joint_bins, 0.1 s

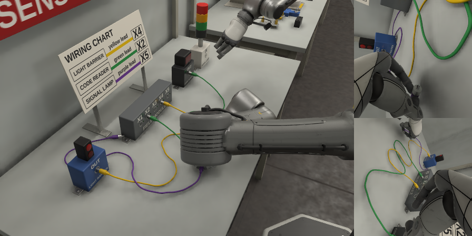R joints 101 91 -108 130 94 -22 -39, 593 -280 163, 50 -4 -87, 9 100 0, 12, tips 16 30 122, 18 71 124, 7 47 80, -11 44 71. L joints 82 41 -103 132 53 -116 111, 508 183 21, -13 60 -79, -98 -22 0, 0, tips 18 -41 122, 19 -65 123, 7 -49 67, -11 -46 60. Torso joints 681. Camera 336 808 731, 29 -72 -62, -93 -38 0

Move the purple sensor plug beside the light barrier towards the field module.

128 128 128 128 127 129 128 31 128 128 128 128 128 128 128 128 128 128 128 128 129 124 125 125 130 129 133 0 128 128 128 128 128 128 128 128 128 128 128 128 129
